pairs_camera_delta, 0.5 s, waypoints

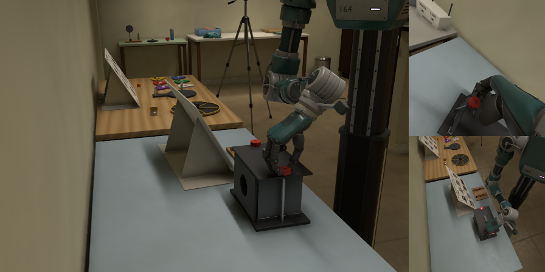R 197 79 998, 2 94 34, -96 11 -25, 19, tips 10 30 123, 24 64 124, 4 63 126, -10 43 56, -22 42 51. Base. Camera 575, -2 -94 -33

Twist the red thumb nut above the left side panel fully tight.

position x=+0 y=+0 z=+0 rotation rx=+0.0 ry=+4.5 rz=+1.6 grip=-16 thumb thumb_x=+10 thumb_y=+30 thumb_z=-12 index index_x=-3 index_y=-12 index_z=-4 middle middle_x=+2 middle_y=-17 middle_z=-9 ring ring_x=+0 ring_y=+0 ring_z=+0 little little_x=+1 little_y=+0 little_z=+0 | base forward=+0 left=+0 turn_left=+0.0
